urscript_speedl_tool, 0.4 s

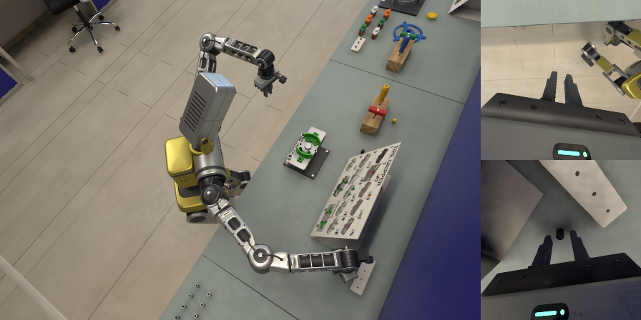R 218 1290 178, 0 100 0, 37 0 -93, 35. L -20 1119 944, -1 100 0, -75 0 -66, 16. Base. Camera 1316, -12 88 47, 99 13 0

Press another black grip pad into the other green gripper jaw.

speedl(in_tool([-0.001, 0.001, 0.005, 0.00, 0.00, 0.00]), a=5) # right
rq_move(174) # right
speedl(in_tool([0.000, 0.000, 0.000, 0.00, 0.00, 0.00]), a=5) # left
rq_move(218) # left
set_base([0.000, 0.000, 0.000])
